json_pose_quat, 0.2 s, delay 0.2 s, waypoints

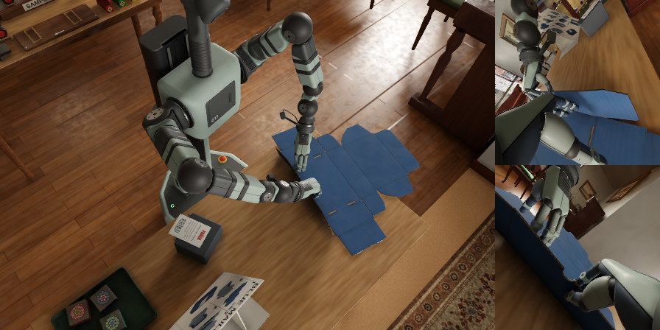R 526 12 831, 10 26 -96, 35 89 28, 0, tips 13 31 105, 18 40 105, 4 41 104, -10 41 102. L 403 104 821, 0 0 -100, -56 83 0, 81, tips 12 10 103, 17 -83 105, 3 -90 105, -11 -90 102. Base. Camera 770 -635 2017, -34 42 -84, 76 65 1
{"right": {"position": [0.526, 0.012, 0.831], "rotation": [0.027, 0.185, 0.973, 0.138], "gripper": 0.000, "thumb": [0.013, 0.031, 0.105], "index": [0.018, 0.040, 0.105], "middle": [0.004, 0.041, 0.104], "ring": [-0.010, 0.041, 0.102]}, "left": {"position": [0.403, 0.104, 0.821], "rotation": [0.002, -0.293, 0.956, 0.000], "gripper": 0.081, "thumb": [0.012, 0.010, 0.103], "index": [0.017, -0.083, 0.105], "middle": [0.003, -0.090, 0.105], "ring": [-0.011, -0.090, 0.102]}, "base": [0.000, 0.000, 0.000]}

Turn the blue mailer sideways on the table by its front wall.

{"right": {"position": [0.522, 0.026, 0.831], "rotation": [0.021, 0.152, 0.978, 0.138], "thumb": [0.017, 0.061, 0.090], "index": [0.015, 0.022, 0.096], "middle": [0.004, 0.038, 0.102], "ring": [-0.010, 0.037, 0.100]}, "left": {"position": [0.397, 0.111, 0.820], "rotation": [0.002, -0.287, 0.958, 0.000], "thumb": [0.013, 0.010, 0.104], "index": [0.018, -0.084, 0.105]}}
